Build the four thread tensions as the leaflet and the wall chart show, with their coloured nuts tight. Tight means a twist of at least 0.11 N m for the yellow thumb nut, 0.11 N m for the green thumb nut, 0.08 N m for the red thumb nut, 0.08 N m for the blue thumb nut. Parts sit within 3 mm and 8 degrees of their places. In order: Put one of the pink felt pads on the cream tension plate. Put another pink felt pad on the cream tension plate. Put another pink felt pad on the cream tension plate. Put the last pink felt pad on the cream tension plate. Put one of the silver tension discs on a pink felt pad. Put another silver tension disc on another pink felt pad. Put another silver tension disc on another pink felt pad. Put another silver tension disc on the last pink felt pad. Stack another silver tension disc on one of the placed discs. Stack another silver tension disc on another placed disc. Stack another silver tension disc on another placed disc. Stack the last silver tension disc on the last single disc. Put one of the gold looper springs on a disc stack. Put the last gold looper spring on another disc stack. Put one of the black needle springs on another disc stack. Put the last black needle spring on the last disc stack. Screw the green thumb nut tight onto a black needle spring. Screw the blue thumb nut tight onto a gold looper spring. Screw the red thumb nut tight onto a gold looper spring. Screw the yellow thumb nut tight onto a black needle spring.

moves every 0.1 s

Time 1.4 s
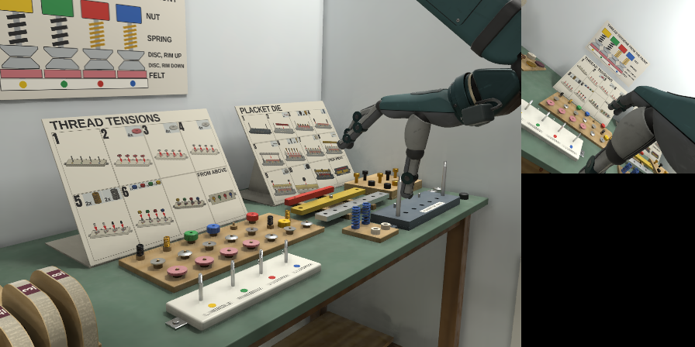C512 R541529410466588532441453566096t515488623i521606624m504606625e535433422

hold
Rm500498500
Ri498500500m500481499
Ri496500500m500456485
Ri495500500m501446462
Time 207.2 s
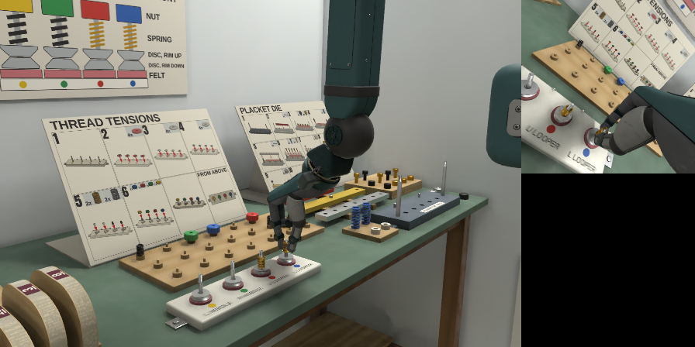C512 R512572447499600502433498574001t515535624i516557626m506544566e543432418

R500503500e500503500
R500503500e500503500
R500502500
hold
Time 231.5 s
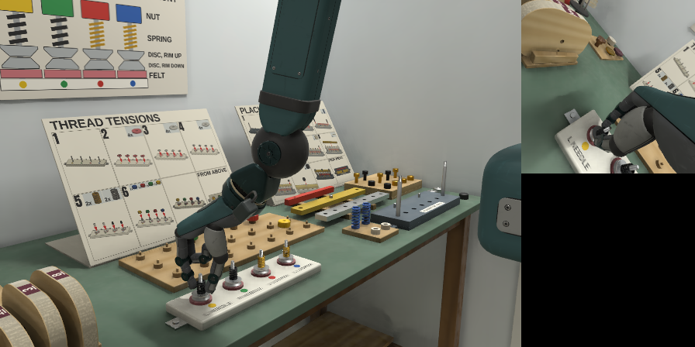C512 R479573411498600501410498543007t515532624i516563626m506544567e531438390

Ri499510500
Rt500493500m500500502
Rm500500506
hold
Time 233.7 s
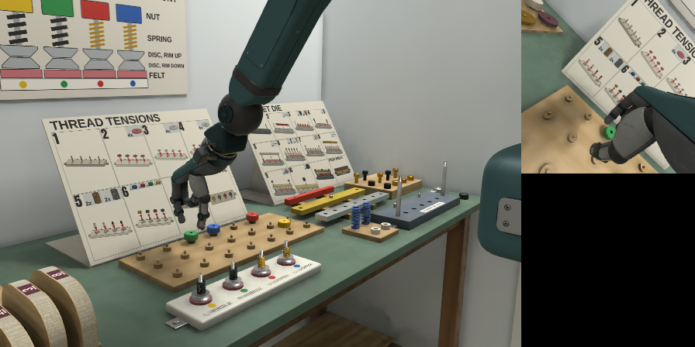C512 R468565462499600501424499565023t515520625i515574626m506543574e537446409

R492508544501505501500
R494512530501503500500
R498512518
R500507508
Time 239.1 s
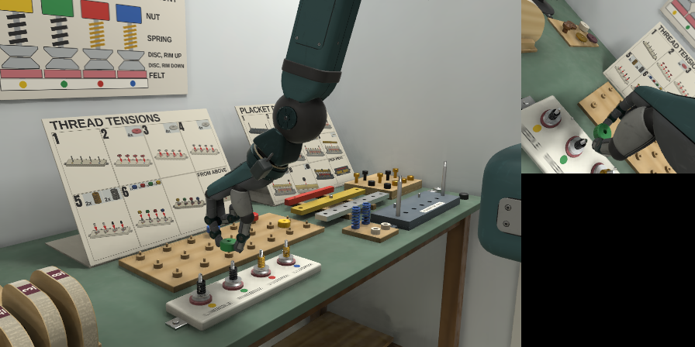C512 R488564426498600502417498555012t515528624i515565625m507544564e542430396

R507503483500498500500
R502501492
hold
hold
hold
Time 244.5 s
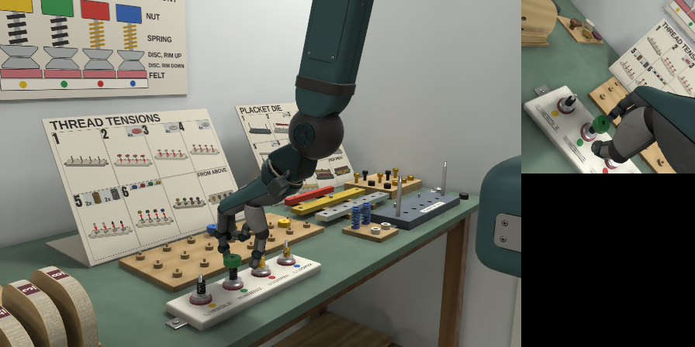C512 R494569424498600501417497556020t515524624i515574626m507544571e543433395

R483500517i500495499
R482500503500498500500i500498500m500500501
R491500487500496500500i500500501m499500502
R490499481500495500500t503500500i500501500
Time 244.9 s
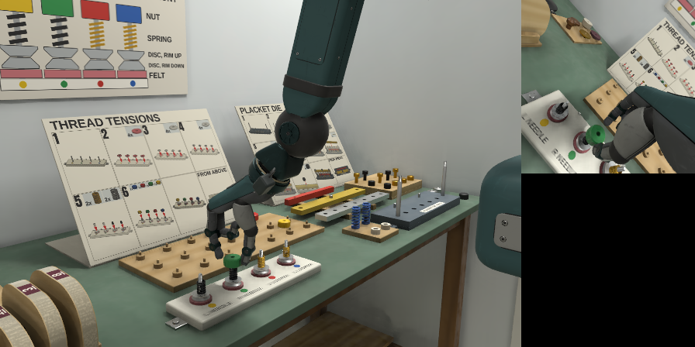C512 R488569425498600501416498555020t511522624i515570625m506544572e541434395

R486500482500495500500t505502500m500500501
R499500483
R517498485t503505500
R518498499500502500500t500501500m500500501
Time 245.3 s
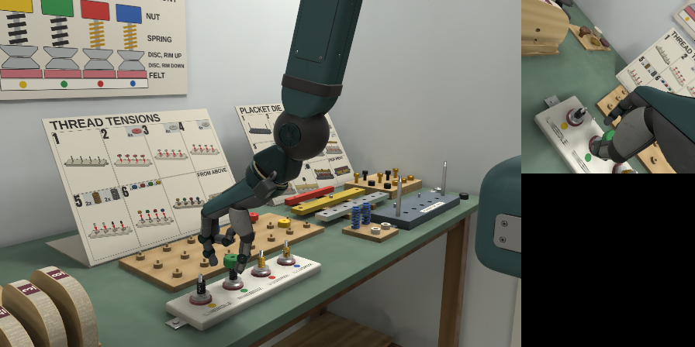C512 R489568418498600501414498551019t516524624i515570625m506544573e540433392

R510499515500504500500
R511502519500506500500t499499500
R516502517500506500500i499497500
R501502517i500496500
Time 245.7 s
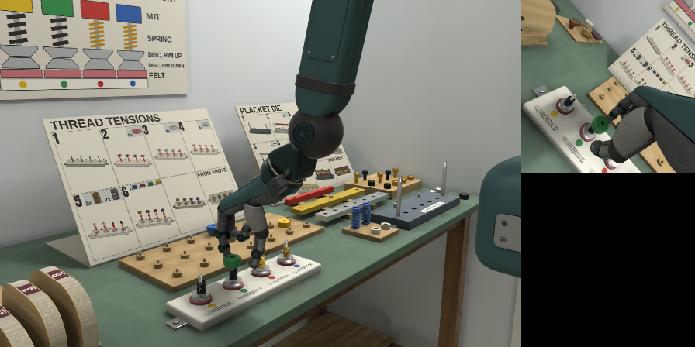C512 R493568424498600501417498556020t516523624i515574625m506544574e543432395

R481502517i500496500
R481502503500498499500i500499500
R490500486500496500500
R490498480500495500500
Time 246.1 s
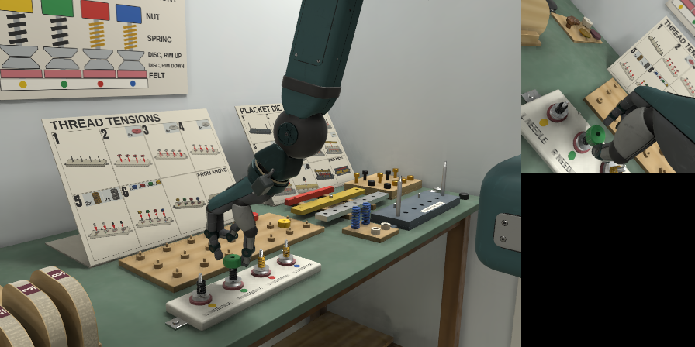C512 R488569426498600501416498555022t512520624i515570625m506544574e541434395

R486499481500495500500t504504500
R501500482t504505500
R519501485t503506500
R520501499500502500500t500501500
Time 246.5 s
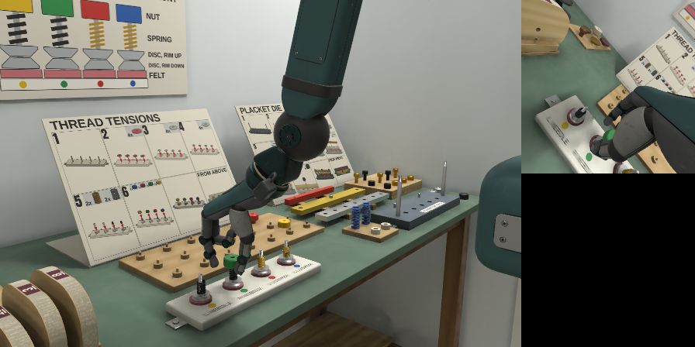C512 R489569418498600501414498551018t516524625i515570625m506544574e540433392

R512501514500504500500
R513501520500505500500
R517500519500506500500
R502499518i500494499
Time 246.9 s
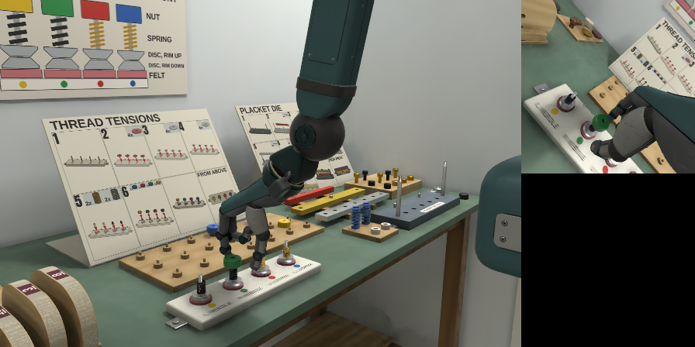C512 R494569424498600501418498557020t515524625i515573626m506544574e542433396

R482498517
R481499502500498499500i500499500
R489500484500495500500
R489500479500494500500i500501500
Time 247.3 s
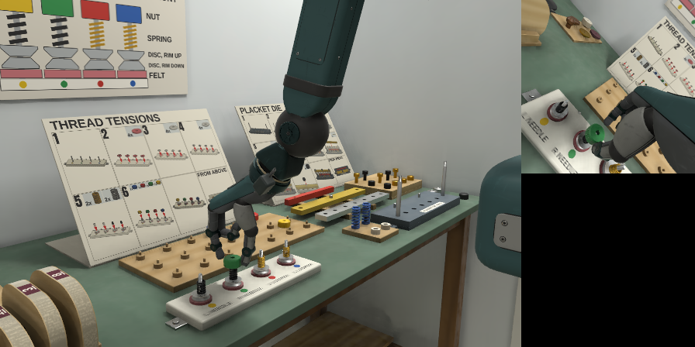C512 R489569427499600501417498556019t513523624i515570625m506544574e541434395

R486501482500495500500t503501500
R500501483500497500500t503502500
R518500483t502503499
R518500498500502501500
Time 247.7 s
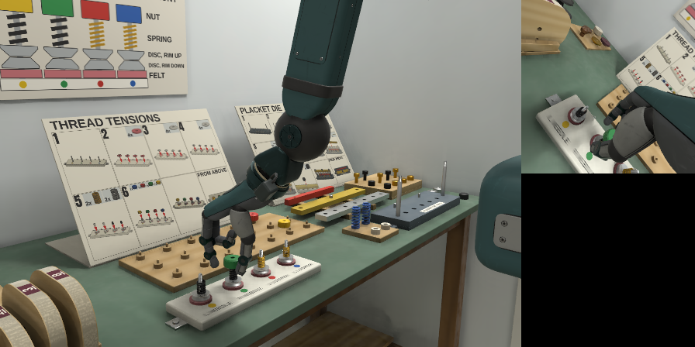C512 R489569418499600501414498550019t516523624i515571625m506544574e540433392

R510501515500505500500t499500500
R511501521500506500500t499499500
R516501519500506500500i499496500
R501500519i500494500
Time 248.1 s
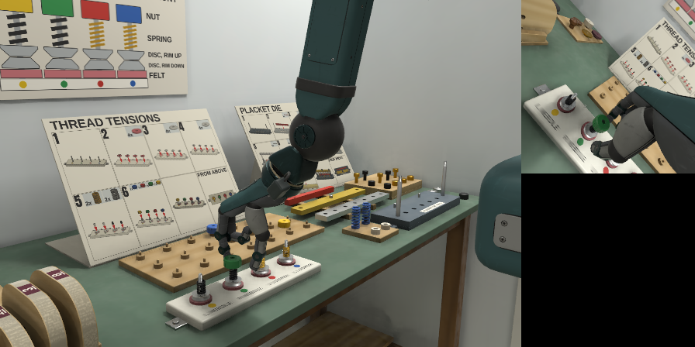C512 R494569424498600501418497557021t515523624i515574626m506544574e542433396

R482500517
R481500502500498499500i500499499
R490499485500495500500i500501500
R489497480500495500500i500501500
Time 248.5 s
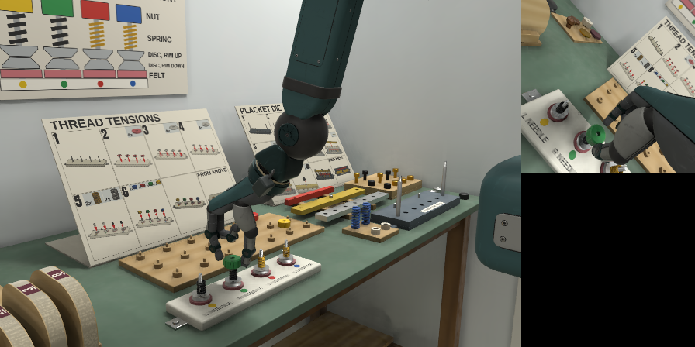C512 R488569425498600501416498555021t512521624i515570625m506544574e541434395

R486498481500495500500t504503500
R501500482t504504500
R519500484t503505500
R519499499500502500500t500501500
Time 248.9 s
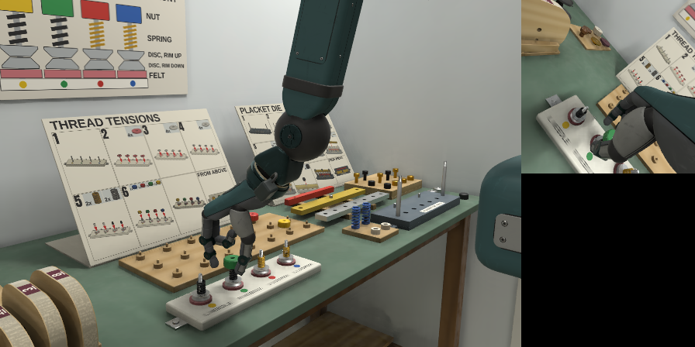C512 R489569418498600501414498551018t516524624i515570625m506544574e540433392

R511500515500504500500
R512501520500506500500t499499500
R519500518500506500500
R516500511i499493499
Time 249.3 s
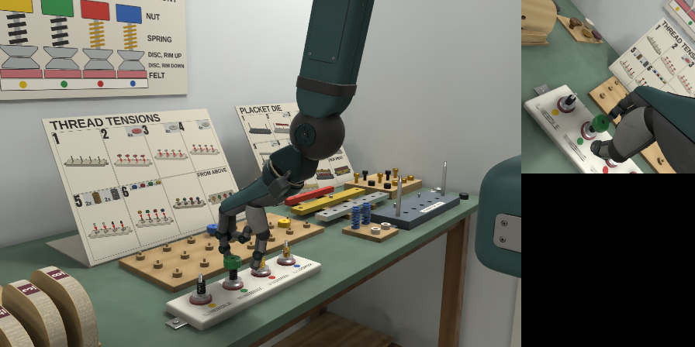C512 R495569424498600501418498557021t516524624i515574626m506544574e543432396

hold
Ri500498500
Ri500501500
hold
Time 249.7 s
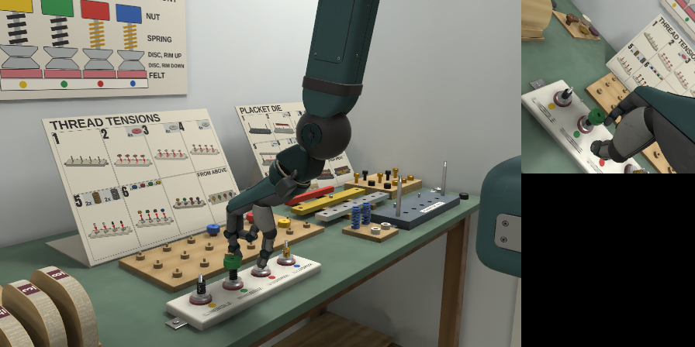C512 R496569425498600502418498557018t515523624i515569625m506544574e543432396

hold
R486499509
R474499515
R479500502500498500500
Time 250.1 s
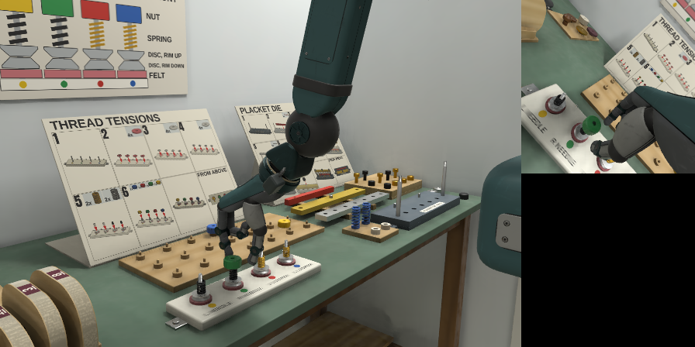C512 R491569428498600501418498557019t515523624i515570625m506544574e542434397

R489500486500496500500
R489500481500495500500
R486500482500495500500
R500501482500497500500t504505500
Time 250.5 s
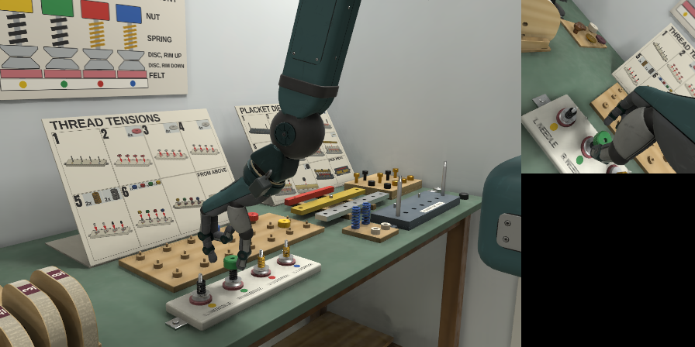C512 R486569423499600501415498552024t513519625i515570625m506544574e539434394

R517500483t503506499
R519499497500502501500t501502500
R511500513500504500500
R512501520500505499500t499499500i500498500
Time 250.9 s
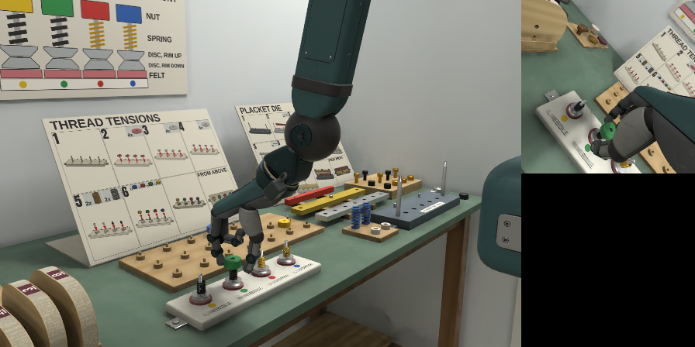C512 R491569419498600501415497552020t516524624i515574626m506544574e541433394

R516500519500506500500i500495500
R502499518
R482499517i500495499
R480501503500498499500i500499499
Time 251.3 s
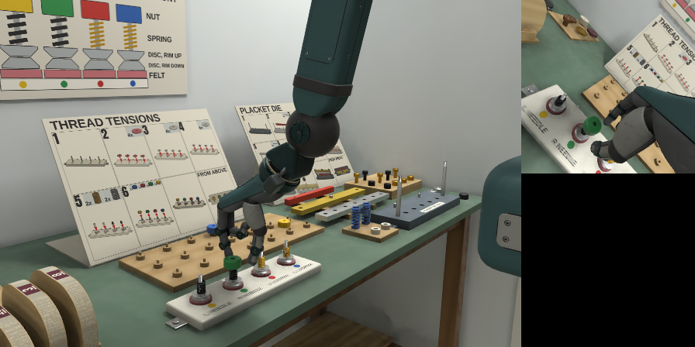C512 R491569428498600501418498557018t515523624i515569626m506544574e542434397

R489501487500496499500i500501500
R489500480500495500500
R485501481500495501500t504502500
R500501482t505505500
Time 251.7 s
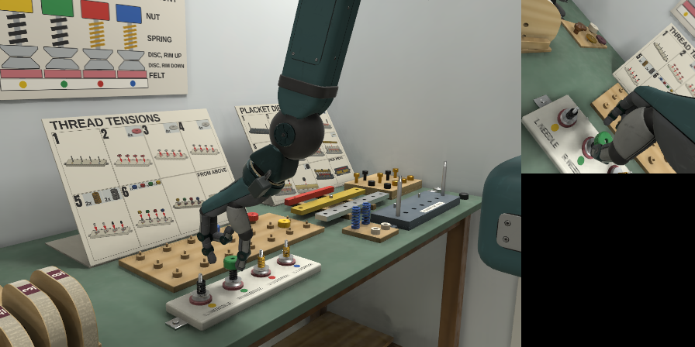C512 R485569422498600501414498552023t513519624i515570625m506544574e539435394

R519500484500499500500t504506500
R521499497500501500500t501502500
R512500514500504500500t499500500
R512501520500506500500
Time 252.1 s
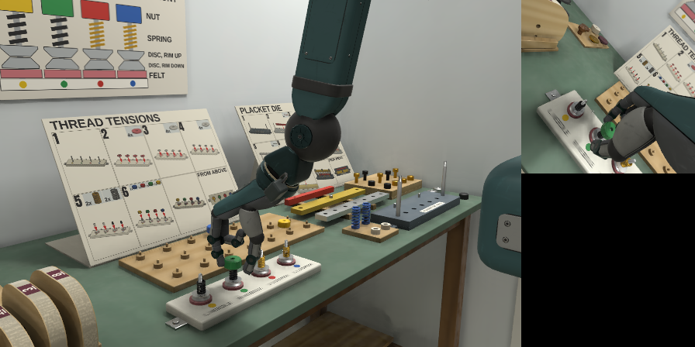C512 R491569420498600501415498553020t516524624i516575626m506544574e541433394

R516500519500506500500t499499500i499495499
R501499518i499493499
R482500517i500494499
R480501504500498499500i500499500
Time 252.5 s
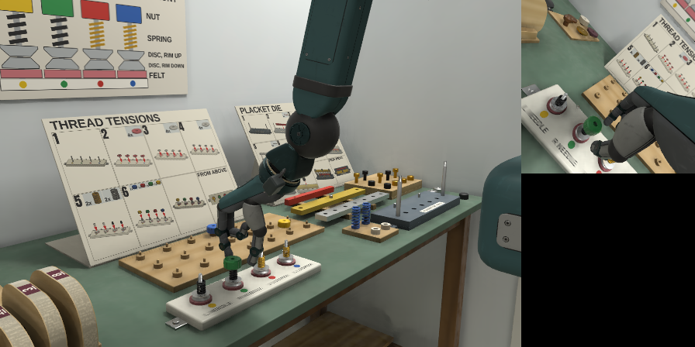C512 R491569428498600501418498557018t515523624i515569625m506544574e542434397

R488500487500496500500i500501500
R488498481500495500500
R486498481500495500500
R500499482t504505499
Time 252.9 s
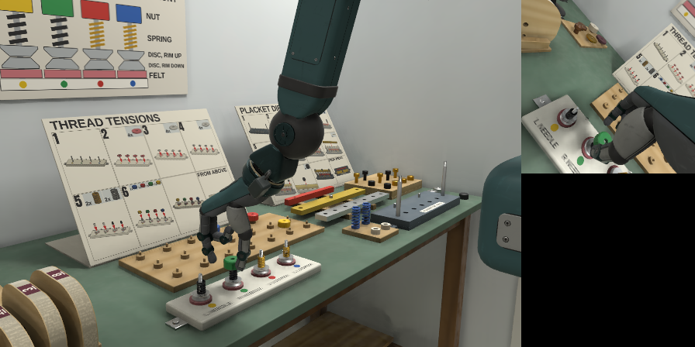C512 R486569423499600501415498552023t513519625i515570625m506544574e539434394

R518500483500499501500t503506499
R519500497500502500500t501502500
R511500514500504500500
R512500521500506500500t499499500
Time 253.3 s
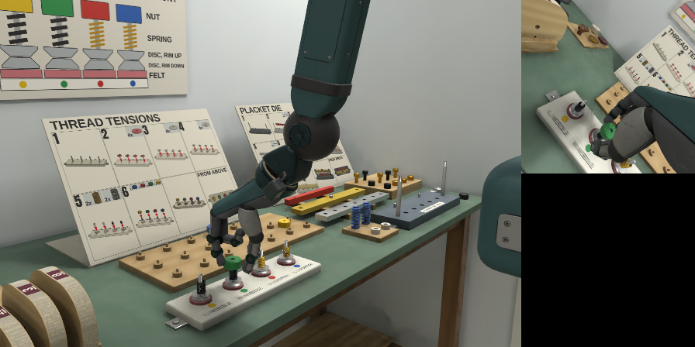C512 R491569420498600501415498553020t516524624i516573626m506544574e541433394

R517500520500506500500
R501501519i500495500
R481502517i500496500
R480502502500498499500i500499500
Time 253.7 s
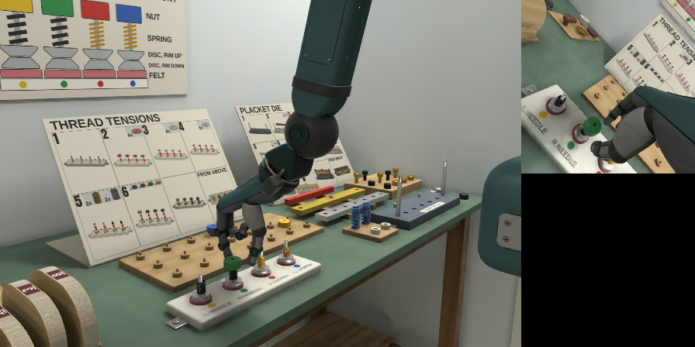C512 R490569428498600501418498557019t515523624i515570626m506544574e542434397

R490500486500496500500
R490498481500495500500
R486499482500495500500t504503501
R499500482500496500500t505505500
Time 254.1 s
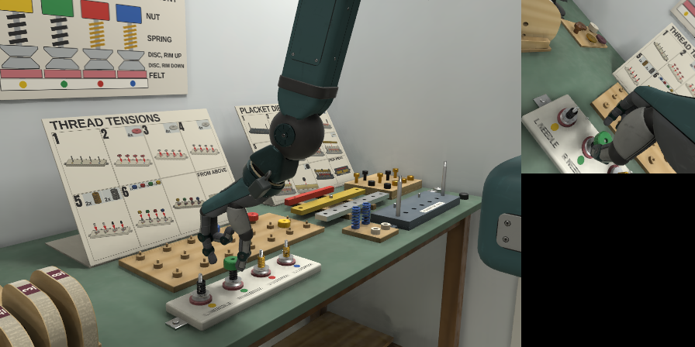C512 R485569422499600501414498552022t514519625i515570625m506544574e539435394

R517500483
R519500497500502501500t501502500
R511501513500505501500t499500500
R511502520500506500500
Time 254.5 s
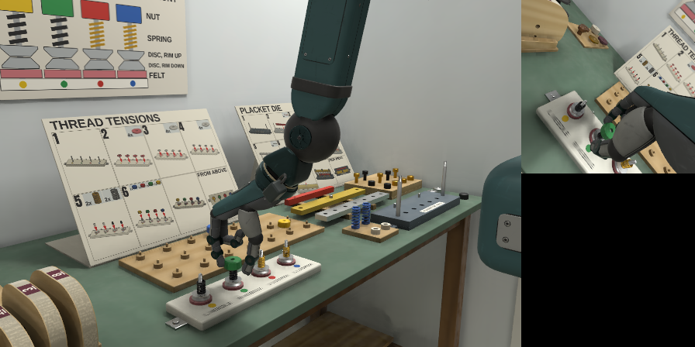C512 R491569420497600501415497553019t516524625i516573626m506544574e541433394

R516503519500506499500t499499500
R503502519i499495499
R483500517i500495499
R481499503500498500500i500499500
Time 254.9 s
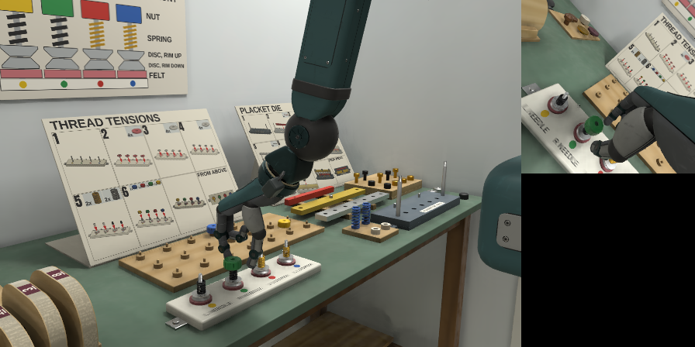C512 R491570428498600501418498557018t515523625i515570625m506544574e541435397

R489499486500496500500
R489498480500495500500
R486498480500495500500t507501500
R500498482500497500500t507505500
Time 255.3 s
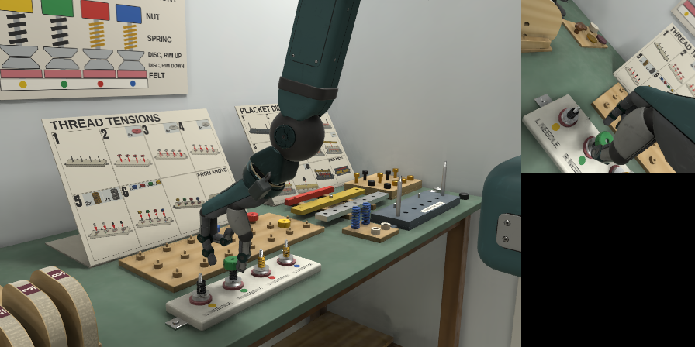C512 R486570422499600501415498552024t511518625i515570625m506544574e539435394

R518499484
R519499498500502501500t500501500
R510501514500504500500
R511502520500505500500
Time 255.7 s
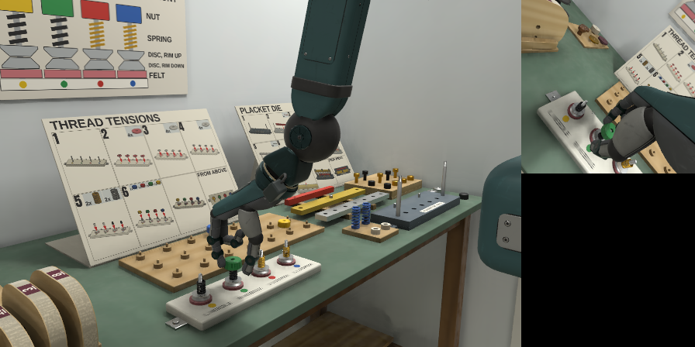C512 R490569420498600501415498553019t516524625i517571626m506544574e541433393

R518501520500506500500
R517501513
R508500505i499495499
R501500501i500499500
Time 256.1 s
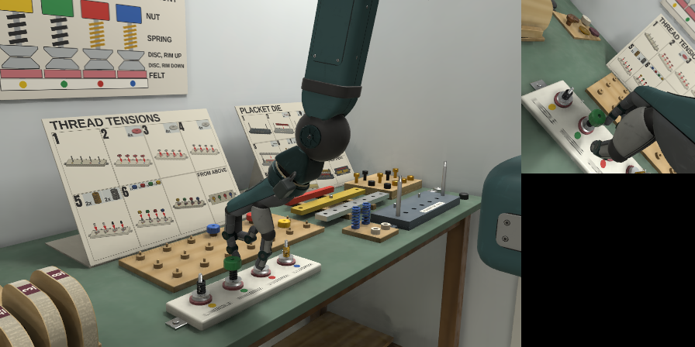C512 R496569425498600501418497557019t516524624i515570625m506544574e543433396

hold
hold
hold
R486500509
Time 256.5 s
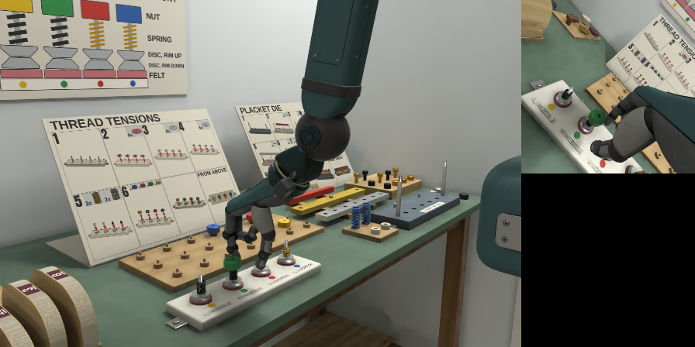C512 R496569425498600501418498557019t516524624i515571626m506544574e543433396

R475500515
R479501503500498500500
R489500486500496500500
R488500480500495500500
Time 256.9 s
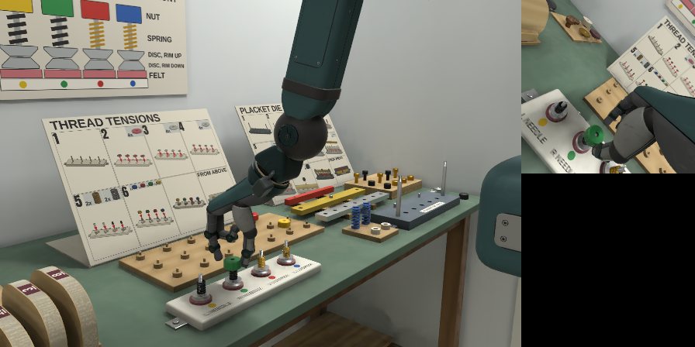C512 R488570427498600501417498556021t512521624i515571626m506544574e540435396

R485501481500495500500t505503500
R499500481500497500500t509507500
R517499483t506509499
R519499497500502501500t501503500
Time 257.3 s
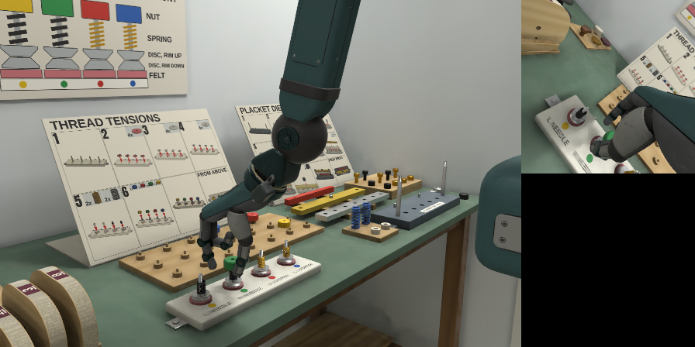C512 R488570418498600501414498551018t517524624i515571626m506544574e539434393

R512500513500504500500t499500500
R512501519500505499500t498498500
R516501518500506500500
R502501519t499499500i499496499
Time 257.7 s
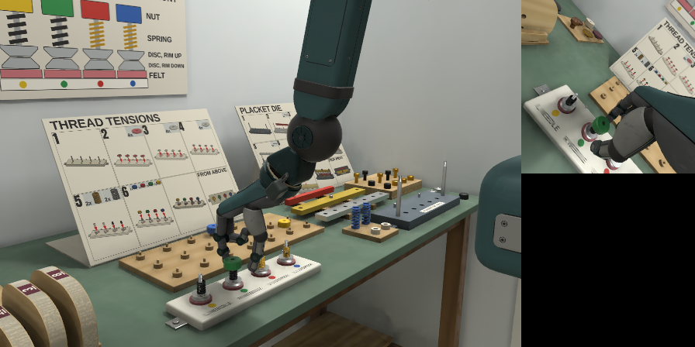C512 R494570424498600501418498556020t516523624i515573626m506544574e542433396

R482502517i500496499
R480503503500498499500i500499500
R489500487500496499500
R489498481500495500500
